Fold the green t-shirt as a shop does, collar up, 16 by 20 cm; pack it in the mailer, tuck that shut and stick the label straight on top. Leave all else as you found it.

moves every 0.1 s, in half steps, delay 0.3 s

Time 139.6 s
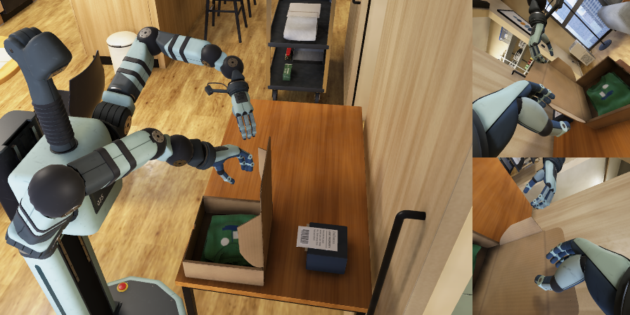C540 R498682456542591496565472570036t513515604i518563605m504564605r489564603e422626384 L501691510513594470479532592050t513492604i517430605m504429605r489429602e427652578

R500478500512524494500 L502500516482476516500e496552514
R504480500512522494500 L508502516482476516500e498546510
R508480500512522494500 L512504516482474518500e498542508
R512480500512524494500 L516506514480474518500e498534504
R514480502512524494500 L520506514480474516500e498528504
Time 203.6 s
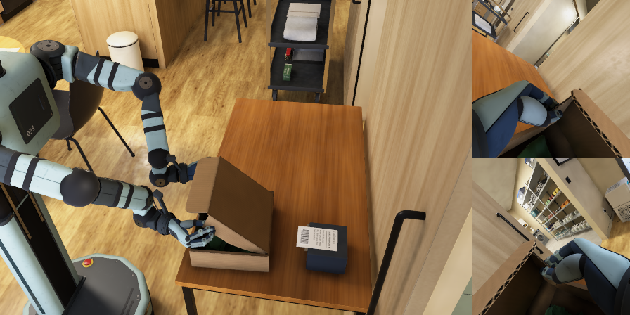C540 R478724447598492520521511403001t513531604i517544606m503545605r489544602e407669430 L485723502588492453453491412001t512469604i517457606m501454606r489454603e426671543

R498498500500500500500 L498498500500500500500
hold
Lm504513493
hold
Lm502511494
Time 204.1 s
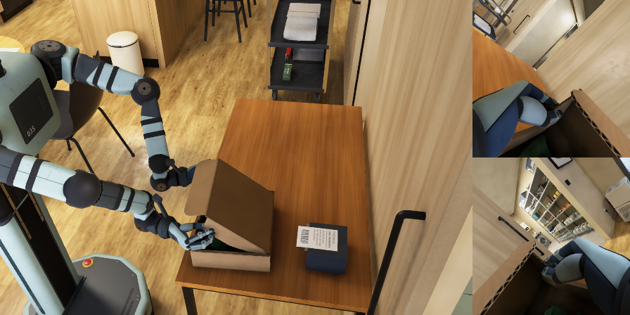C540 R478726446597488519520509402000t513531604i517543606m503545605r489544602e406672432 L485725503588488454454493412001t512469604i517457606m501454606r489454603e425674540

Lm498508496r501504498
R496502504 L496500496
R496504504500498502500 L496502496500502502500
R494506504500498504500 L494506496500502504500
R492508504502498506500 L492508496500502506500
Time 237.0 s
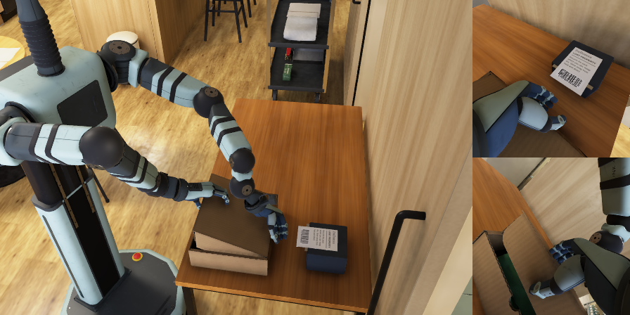C540 R478734479536593509590463524067t513500604i518579605m503579605r490579602e427639429 L526745452523572435445454430027t513481604i518441606m503441605r490441602e476672520

R496512500498500492500i500496501e504520502
R496514500498500492500e504524500
R496514500498500492500e504524504
R496512500498498494500e502520508 Lr500500501
R496512500498498494500t498506500e504518508
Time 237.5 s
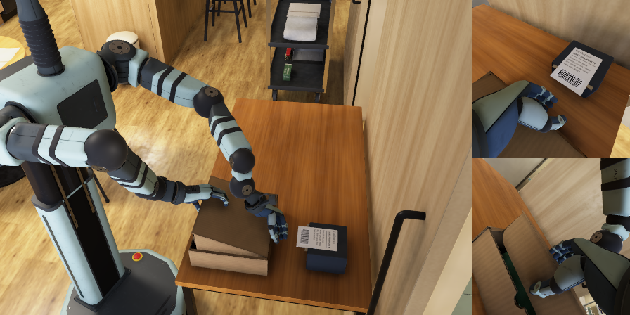C540 R477736479541591508588458524066t513500605i518579605m503579605r490579602e428643430 L526745452523572435445454430027t513481604i518441605m503441605r489441602e476672520

R496514500498500492500e502526508
R496512500498500494500i500495501e502520508
R498506500e504508506 Lr499500499
R498504500500500498500t498505500e500508502
hold
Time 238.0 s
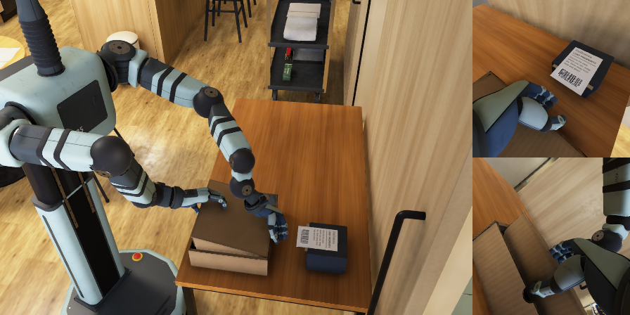C540 R476740479547588507585453524066t513501605i518580605m503579605r490579602e429649432 L526745452523572435445454430027t513481604i518441606m503441605r490441603e476672520

hold
Ri500494500
R500500500500498504500
R498498500502498512500
R498496500502500520500t498506501
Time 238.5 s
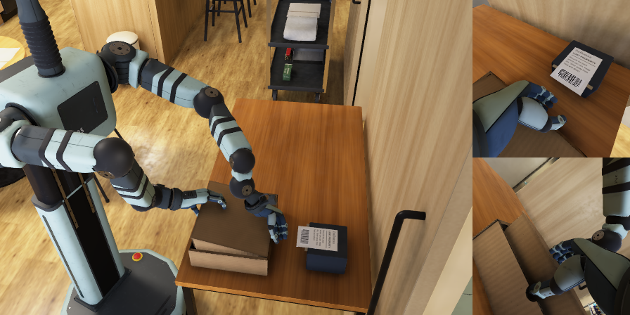C540 R476740479549587506584451524067t512500604i518579606m503579605r490579602e429650433 L526744452523572435445454430027t513481604i518441605m503441605r489441602e476672520

R498498500504500526500
R498500498504500528500
R500500498505500530500
R502502498505500532500i500495501
R502504498505500532500
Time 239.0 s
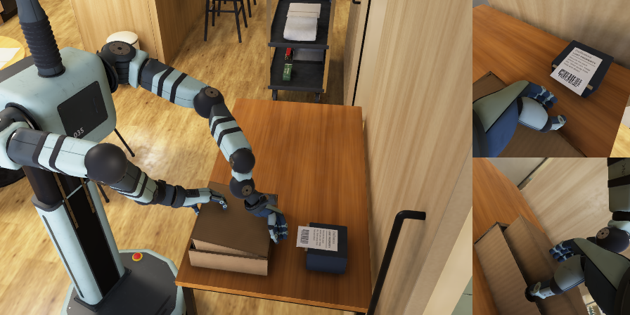C540 R476740479537592509589462523067t512499605i517579605m503579605r490579602e427648426 L526744452523572435445454430027t513481604i518441605m503441605r489440602e476672520

R502506498505500530500t499507500m500498500 Lr500501500
R502506498504500528500i500499500
R502506498504500526500m500498501
R504506498504500524500i500504499m500497501
R504504500504500522500
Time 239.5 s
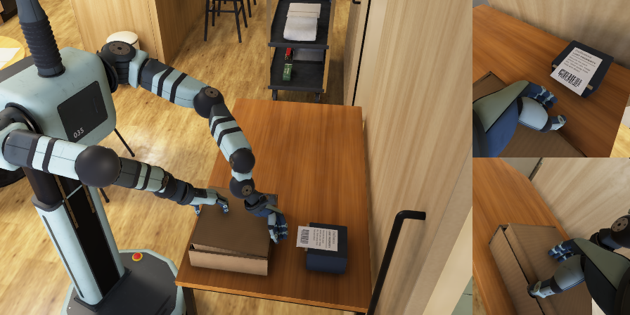C540 R475741479511598513597486522065t512500605i518574606m503580605r490579602e425645422 L526744452523572435445454430027t513481604i518441606m503441605r489441602e476672520

R500504500502500516500t500498500
R496504500500500510500t501495500i500502500
R496504500500500506500 Lr500499500
hold
Rm499500501
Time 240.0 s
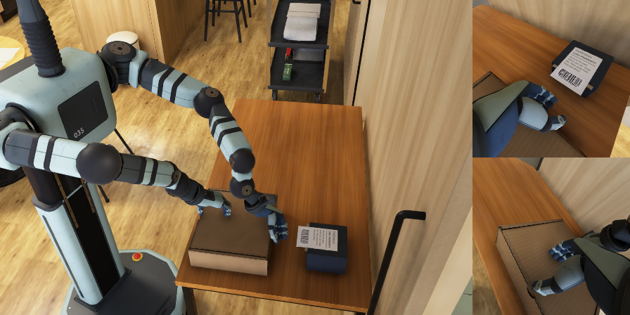C540 R476742479491598517597505522060t511505605i518578605m504578605r490579602e426644423 L526745452523572435446454430027t513481604i518441606m503441605r490441602e476673520

hold
R496502500t500499500 L498498500
R496498500 L500494500498498500500
R496492500 L502490500498496502500
R498488500 L504486500496496502500
R498484502m500501500e498498494 L504482500496494502500
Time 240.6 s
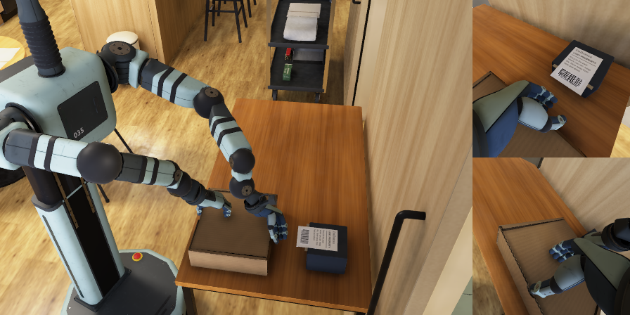C540 R476742479489598517597507522065t512501605i518579605m503578605r490579602e426644423 L526745452523572435446454430027t513481604i518441606m503441605r490440602e476673520

R496484502m500501499 L502482502494490504500
R496484500 L500482502490486506500
R498482500 L498480504488484508500
R498482500500498498500 L498478506486482510500
R498482496500490492500 L498478508486480512500
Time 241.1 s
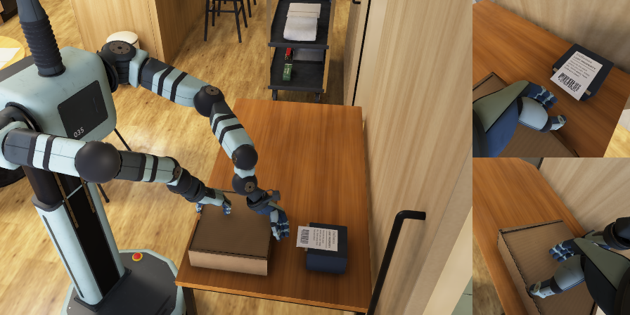C540 R476739479489598517597507522066t512500605i518579605m503579606r490579602e426643422 L528741452525570433451450429027t513481604i518441605m503441605r490440602e476671520

R496482492500482488500 L498478506486480512500
R496482484500480486500 L498480506484480510500
R496484474500480486500 L498482508484478510500
R495484468500480486500 L498488508484478512500
R495484462502480486500 L498492508484478512500
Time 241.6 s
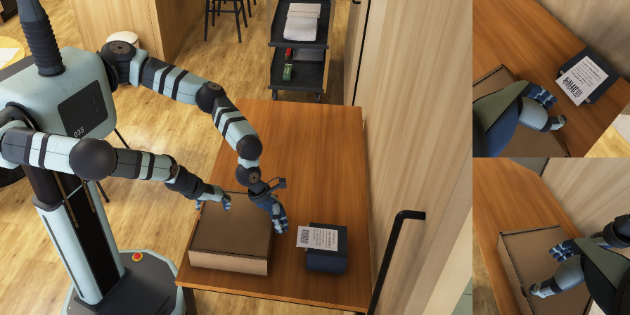C540 R476735478493598516596503529067t512500605i518579605m503579605r490579602e424639420 L528736453530565430469437429027t513481604i518441605m503441605r490440602e477670523

R497484454502480484500 L498494510484476514500
R497486448500480484500 L498492508482476514500
R495488446500482486500 L500494508482476512500
R495488446500482488500 L500494510484476512500
R497488444500482488500 L500494510484476512500
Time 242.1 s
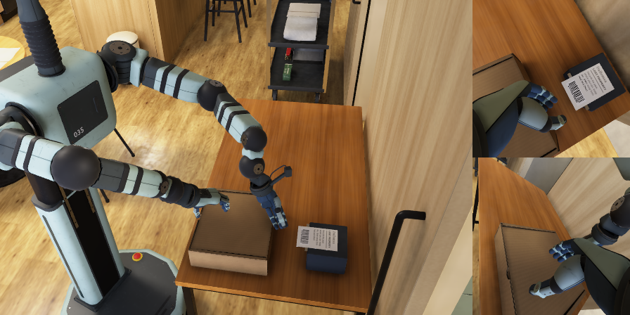C540 R476730468503599516588489547067t512500605i518579605m503579605r490579602e418637410 L529733455538558428493424436027t513481604i518441606m503441605r490440602e478670527

R497490444500484488500 L500496508482478512500
R497492446500486490500 L500496508482478514500
R497492450500488490500 L500496506484476514500
R497492456500488492500 L500498504484476512500
R497494462500490494500 L502500504484478512500
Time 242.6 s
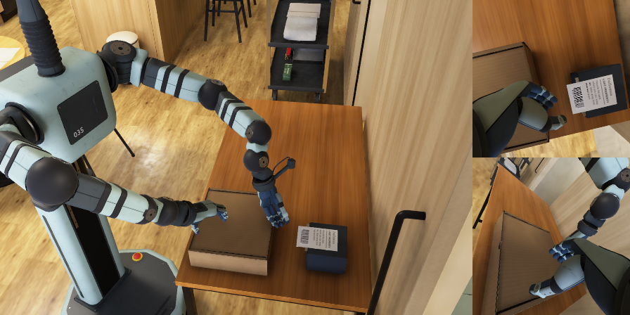C540 R476727453513598517577479561067t512500605i518579605m503579605r490579602e410636400 L530731457547551428516415450027t513481604i518441605m503441605r490440602e478672531

R498496480 L502500502486482510500
L502504500486482508500
R498500502500500500500 L504508500488484508500
L504510500488484508500
L502514498490484508500
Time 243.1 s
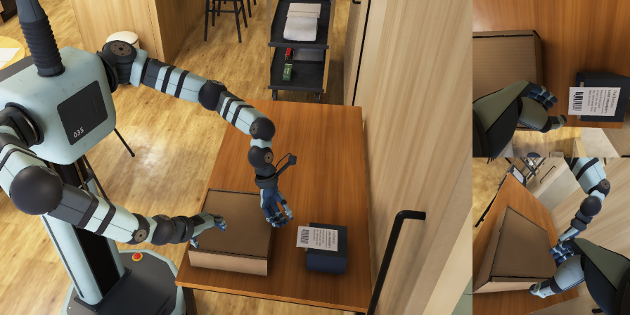C540 R476726442518597518569475568067t512500605i518579605m503579605r490579602e406636396 L531731458556547432536412469027t513481604i518441606m503441605r490440602e478674533

L502518496490486508500
L502516494490486508500
L500514496492488506500
L500508500494494502500
L498502502
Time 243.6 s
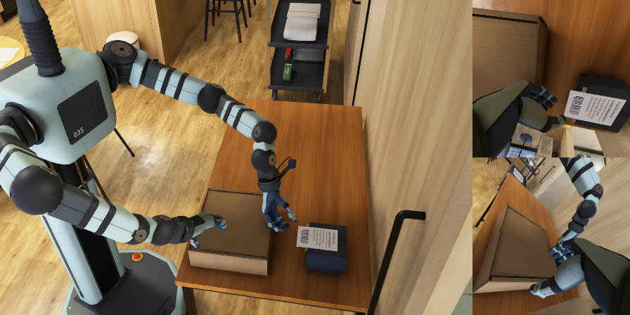C540 R476726442518597518569475568067t512500605i518579605m503579605r490579602e406637396 L533735457562545436547413484027t513481604i518441606m503441605r490440602e477677533

L498496502500500500500
hold
hold
hold
hold
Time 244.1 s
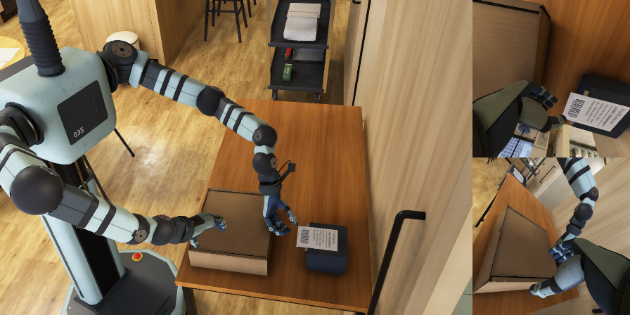C540 R476726442518597518569475568067t512500605i518579605m503579605r490579602e406636396 L534737457564544437551414491027t513481604i518441606m503441605r490440602e476678532

R498498502
R500496502 L498498504
hold
R498498502 L496498502
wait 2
L498500500
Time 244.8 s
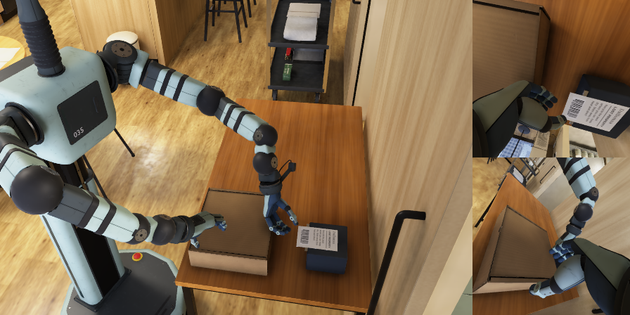C540 R477726442518597518569475568067t512500605i518579605m503579605r490579602e406636396 L534737457564545437551414491027t513481604i518441605m503441605r490440602e476678532

L500504498
L502506498
L502508498
L502506496
L502506496
L504506498
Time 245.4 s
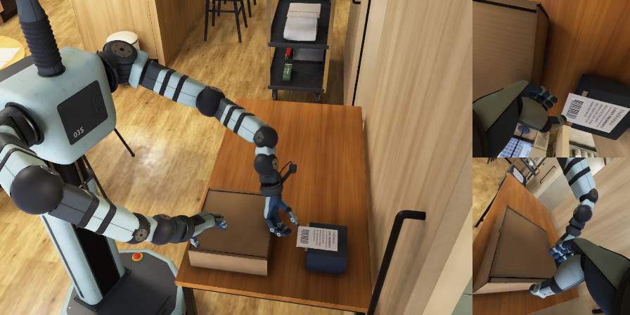C540 R476726443518597518569475568067t512500605i518579605m503579605r490579602e406636396 L535738456564545437551414491027t513481604i518441605m503441605r490440602e476678531

L504506498
L502504496
L504504496500500498500
L504504498
L504504498500500498500
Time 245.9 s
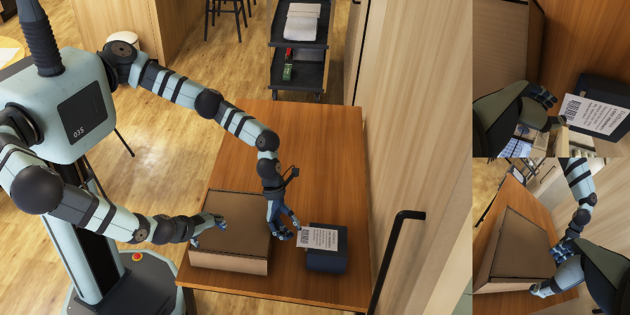C540 R476726443518597518569475568067t512500605i518579605m503579605r490579602e406636396 L537741455564545437551414491027t513481604i518441605m503441605r490440602e476678527

L504504498500500496500
L504502498
L506502500498500496500
L506500500
L504500500500500496500
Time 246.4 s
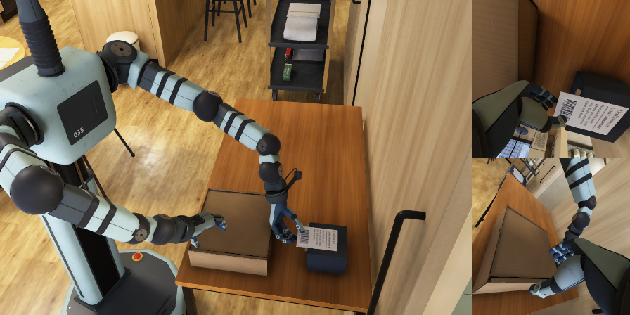C540 R476726442518597518569475568067t512500605i518579605m503579605r490579602e406636396 L539742453565543437549413491027t513481604i518441605m503441605r490440602e475677523

L502498500
hold
hold
hold
L494496504
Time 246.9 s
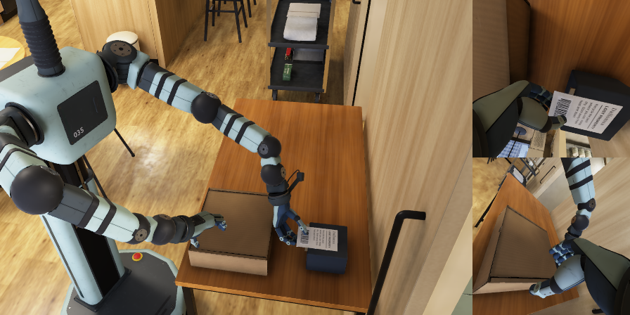C540 R476726442518597518569475568067t512500605i518579605m503579605r490579602e406636396 L542743453566541437546412491027t513481604i518441605m503441605r490440602e474676519

Lt500499500i500502500r500501500
Lt500496500i500505500m500504500r500504500
Lt500495500i500506500r500505500
Li500506500m500505500r500505500
Lt499496500i500506500m500505500r500505500
Lt499496500i500506500m500505500r500505500
